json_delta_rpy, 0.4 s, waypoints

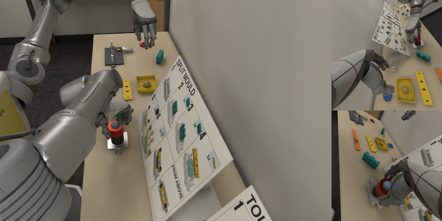R 415 140 71, 0 -1 -100, 50 87 -1, 66, tips 12 10 134, 26 91 136, 6 92 135, -11 43 71. L 458 470 224, 0 0 -100, -64 77 0, 58, tips 13 -14 134, 25 -88 135, 7 -88 135, -11 -44 71. Camera 602 -385 625, -4 75 -66, 100 8 4

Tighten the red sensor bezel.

{"right": {"position": {"x": -0.4, "y": 0.3, "z": -0.2}, "rotation": {"roll": 0.1, "pitch": 0.2, "yaw": 0.0}, "grip": 0.51, "thumb": {"thumb_x": 1.4, "thumb_y": 6.7, "thumb_z": 0.0}, "index": {"index_x": 0.0, "index_y": -8.3, "index_z": 0.0}, "middle": {"middle_x": 0.0, "middle_y": -8.1, "middle_z": 0.0}, "ring": {"ring_x": 0.0, "ring_y": 0.1, "ring_z": -0.2}}, "left": {"position": {"x": 0.3, "y": -0.1, "z": 0.0}, "thumb": {"thumb_x": 0.1, "thumb_y": 0.0, "thumb_z": 0.0}, "index": {"index_x": 0.0, "index_y": 0.4, "index_z": 0.0}, "middle": {"middle_x": 0.0, "middle_y": -0.2, "middle_z": 0.0}, "ring": {"ring_x": 0.0, "ring_y": 0.0, "ring_z": 0.1}}}
